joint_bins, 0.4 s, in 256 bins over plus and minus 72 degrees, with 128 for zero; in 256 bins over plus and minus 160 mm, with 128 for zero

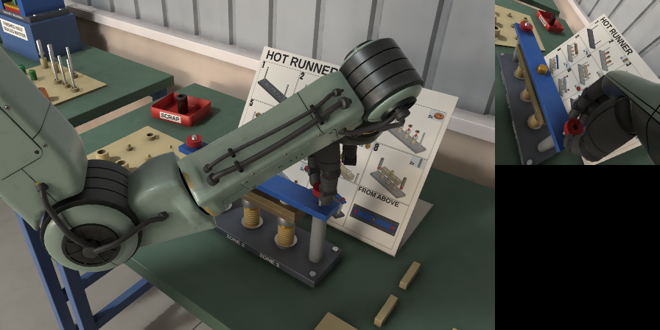R joints 0 19 100 38 -106 -64, 572 124 177, 0 0 -100, 20 98 0, 24, tips 20 34 149, 30 78 150, 8 77 150, -13 51 67. Torso joints 752. Base. Camera 341 -407 597, 16 81 -56, 98 -20 -1

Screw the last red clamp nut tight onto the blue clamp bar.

128 126 127 127 131 127 21 128 128 128 128 128 128 128 128 128 128 128 128 128 128 128 128
